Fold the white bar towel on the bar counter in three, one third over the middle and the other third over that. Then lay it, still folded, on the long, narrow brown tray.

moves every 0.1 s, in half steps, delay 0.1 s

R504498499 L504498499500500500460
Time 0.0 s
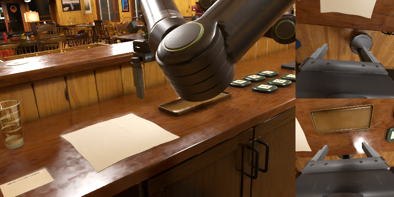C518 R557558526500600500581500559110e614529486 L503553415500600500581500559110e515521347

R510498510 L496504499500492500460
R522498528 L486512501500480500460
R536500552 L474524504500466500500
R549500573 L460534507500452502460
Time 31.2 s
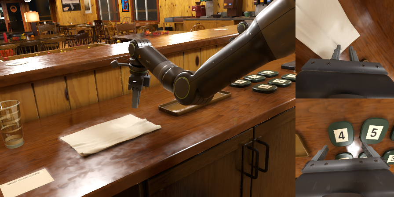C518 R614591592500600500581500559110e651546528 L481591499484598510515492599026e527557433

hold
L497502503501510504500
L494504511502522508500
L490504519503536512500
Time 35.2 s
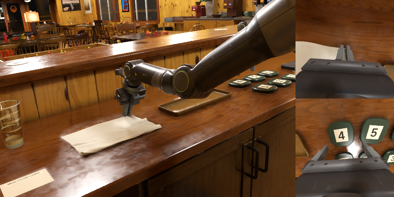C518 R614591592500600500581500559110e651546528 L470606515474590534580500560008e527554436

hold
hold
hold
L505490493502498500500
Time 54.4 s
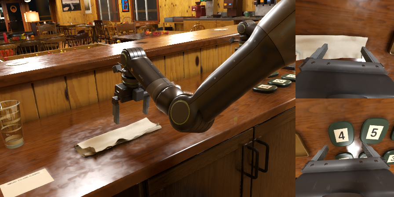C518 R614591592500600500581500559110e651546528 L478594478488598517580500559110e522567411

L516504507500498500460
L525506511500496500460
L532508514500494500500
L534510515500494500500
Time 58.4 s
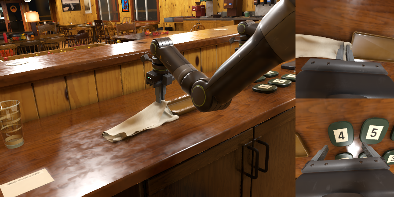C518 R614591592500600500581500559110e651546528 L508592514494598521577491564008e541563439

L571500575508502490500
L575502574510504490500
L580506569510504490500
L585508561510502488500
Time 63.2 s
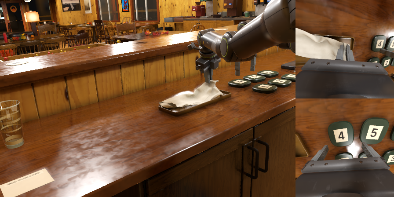C518 R614591592500600500581500559110e651546528 L562589560510592538577468556008e566537466

L496506519523494491500
L494504520523494491500
L497502513519496492500
L497500505511498495500
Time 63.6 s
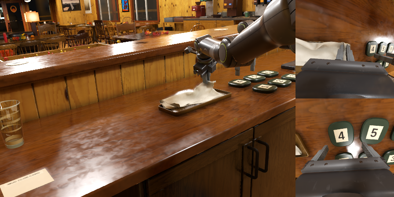C518 R614591592500600500581500559110e651546528 L561591566515584552572455552008e565541464

L498498500506500499500
hold
hold
hold
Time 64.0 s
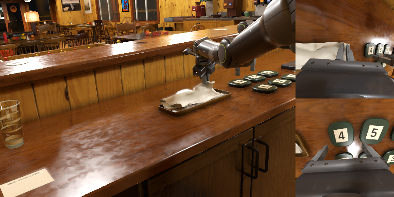C518 R614591592500600500581500559110e651546528 L561591567515583554572453551008e564541464

hold
hold
L504498483498500500500
L509500474494502501500
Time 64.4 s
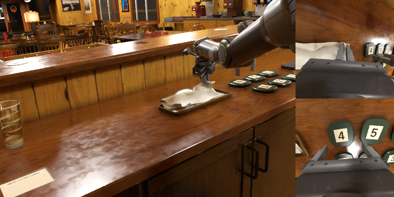C518 R614591592500600500581500559110e651546528 L561592566515583554572454552008e565542463

L515504466488504501500
L519506463484506501500
L519512463484506501500
L515518466486504503500
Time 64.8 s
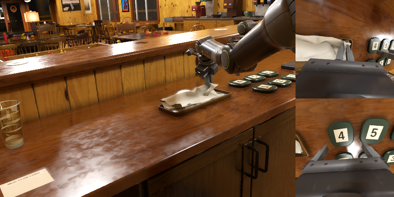C518 R614591592500600500581500559110e651546528 L564594560516588544574460554008e567545462

L512522469486504503500
L510522471488504503500
L507524478489502505500
L507526484491502504500
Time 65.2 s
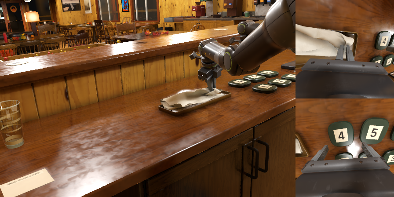C518 R614591592500600500581500559110e651546528 L566599555514593535577467555008e569545462

L504516489495502503500
L502510489497500503500
hold
hold
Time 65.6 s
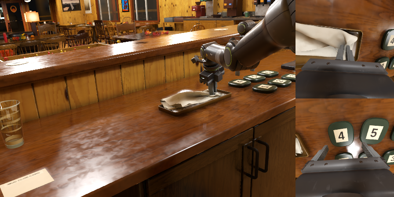C518 R614591592500600500581500559110e651546528 L567603554512594532578471556008e569543463

hold
hold
hold
L501496494
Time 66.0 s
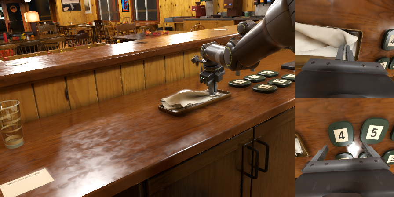C518 R614591592500600500581500559110e651546528 L567603554512594532578471556008e569543463

hold
hold
L500496492
hold
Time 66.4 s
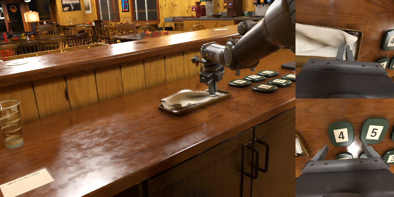C518 R614591592500600500581500559110e651546528 L567603555512594532578471556008e569542464

hold
L504490489502500498500
L508484488503500495500
L514476487507502492500
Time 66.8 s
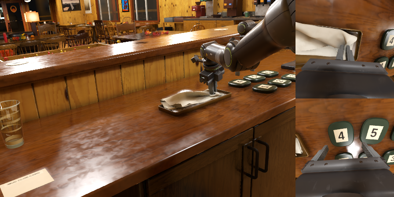C518 R614591592500600500581500559110e651546528 L567601554514593533577469556008e569545463

L517474486508502490500
L521486491510500488500
L522500497510500488500
L513512503506500490500
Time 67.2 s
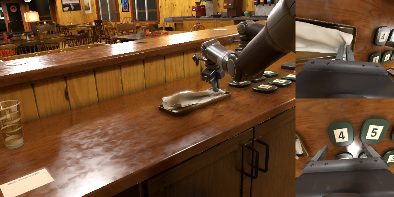C518 R614591592500600500581500559110e651546528 L571599553522590539574459553008e571552459

L504518507
L499516504502500498500
L498508500
L499502496
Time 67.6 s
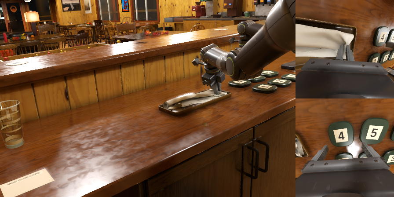C518 R614591592500600500581500559110e651546528 L572602556524588540573456552008e569549460

hold
hold
hold
hold
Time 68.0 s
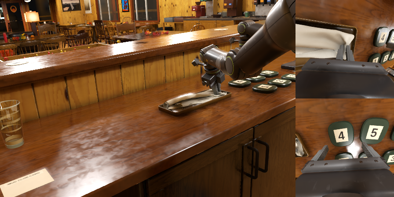C518 R614591592500600500581500559110e651546528 L572603556524588540573456552008e569549460

hold
L501496496
hold
hold
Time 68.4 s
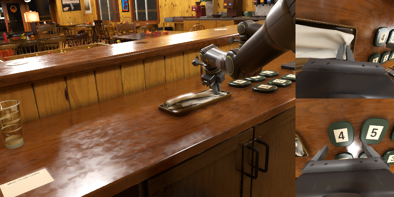C518 R614591592500600500581500559110e651546528 L572602556524588540573456552008e569548461

hold
L501498494500500500517
hold
hold
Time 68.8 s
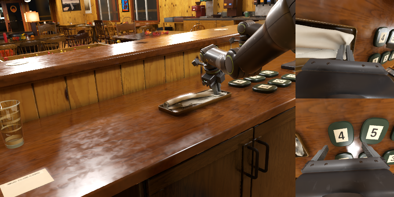C518 R614591592500600500581500559110e651546528 L572603556524589540573456552008e569548461

hold
hold
hold
L498492492
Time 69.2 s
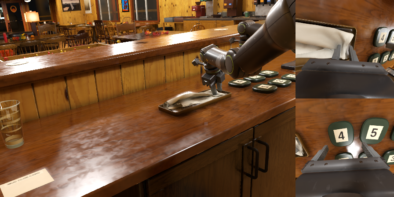C518 R614591592500600500581500559110e651546528 L572602556524588540573456552025e569548461

L496478493
L487464488499500504500
L474450483498498509500
L464450475495498513500
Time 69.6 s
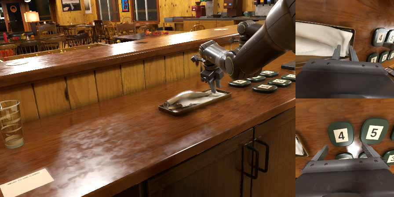C518 R614591592500600500581500559110e651546528 L569596555521590539574459553025e569550460

L459464472492498518500
L468480476493500516500
L485492487497500507500
hold
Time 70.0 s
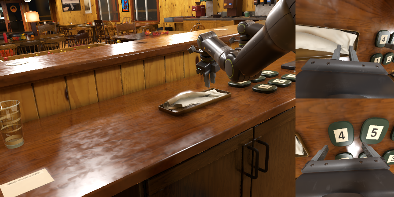C518 R614591592500600500581500559110e651546528 L562591551512593536577469555025e569551459

hold
hold
hold
hold
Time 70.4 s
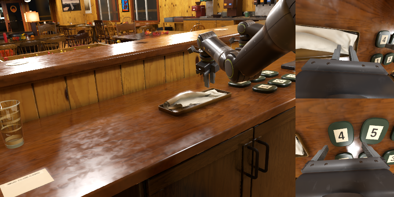C518 R614591592500600500581500559110e651546528 L562591551512593536577469556025e569551459

hold
hold
L482502485495502505540
L459506472490504512540
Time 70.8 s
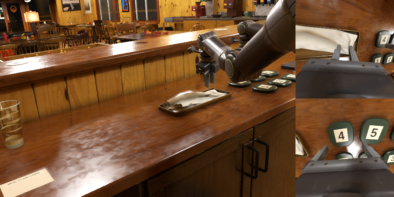C518 R614591592500600500581500559110e651546528 L561591550510593534578471556025e568550459

L435508457485506518540
L421512448480508521540
L416514444478508523540
L421518448480506521540
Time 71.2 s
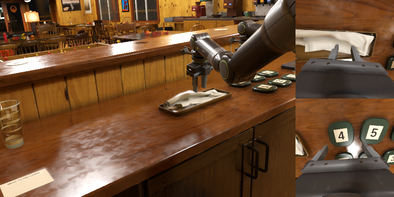C518 R614591592500600500581500559110e651546528 L544594541497598521584491554054e563551458

L444528461486504513540
L468538476493502508540
L484540485499500504527
L492532490
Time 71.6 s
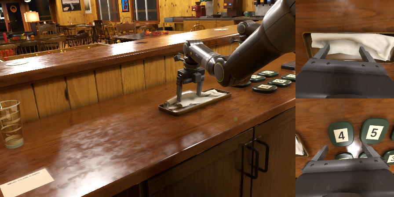C518 R614591592500600500581500559110e651546528 L536602535491599515585500552110e560553456

L496522493500500500500
L499512496
L501504496
L501504496
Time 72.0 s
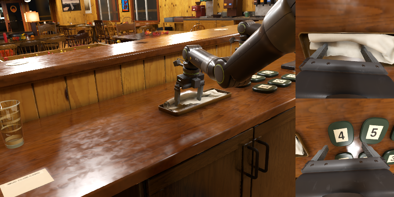C518 R614591592500600500581500559110e651546528 L535605535491598515585500552110e560553455

hold
hold
L502504491500498500500
L505504487500494500500
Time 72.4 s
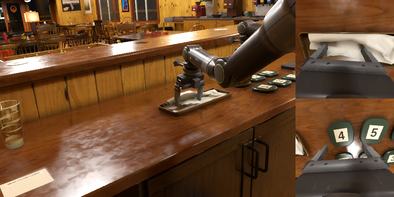C518 R614591592500600500581500559110e651546528 L535605535491598515585500553110e560554455

L510504481500490500500
L515504476500486500500
L517504474500486498500
L515504476498486498500
